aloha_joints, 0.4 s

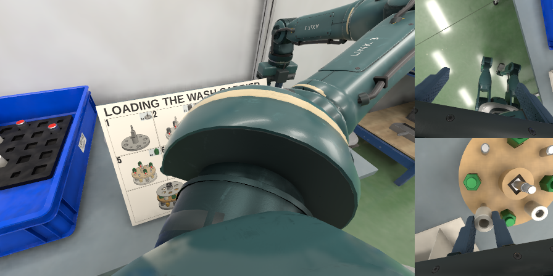R joints 58 139 -86 89 -66 73 8, 23 -694 147, 0 -2 -100, -88 -48 1, 28. L joints 157 43 -121 99 138 -103 48, 353 221 407, 0 0 -100, 0 -100 0, 110. Torso joints 319. Base. Head -72 42. Camera 55 -80 474, 23 -71 -67, -95 -31 0
[2.749, 0.746, -2.113, 1.724, 2.409, -1.805, 0.842, 1.00, 1.017, 2.424, -1.504, 1.548, -1.152, 1.276, 0.147, 0.25, 0.319, 0.000, 0.000, 0.000, -1.257, 0.733]

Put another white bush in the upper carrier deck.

[2.749, 0.747, -2.113, 1.724, 2.409, -1.806, 0.842, 1.00, 1.032, 2.401, -1.540, 1.530, -1.150, 1.255, 0.138, 0.00, 0.319, 0.000, 0.000, 0.000, -1.255, 0.733]
